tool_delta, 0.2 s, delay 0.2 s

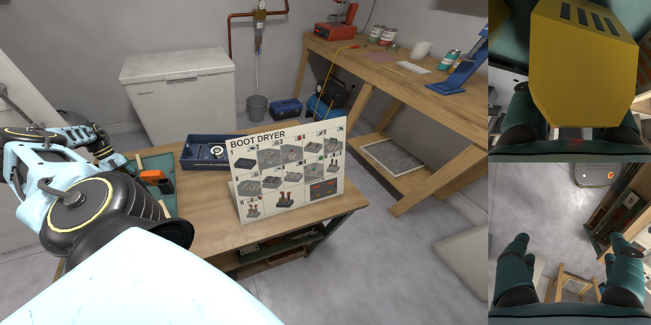R 415 293 -8, 0 100 0, -74 0 67, 112, tips 19 -66 131, 19 66 131, -19 66 131, -19 -66 131. L -447 577 400, 35 88 -31, 67 0 74, 13, tips 19 14 131, 19 -15 131, -19 -7 128, -19 7 128. Base. Head 42 48. Camera 606, 0 74 67, 100 0 0

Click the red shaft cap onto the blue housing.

R500500500 L498500495500500500488t500493498i500511496m500503499r500498499 B500500500
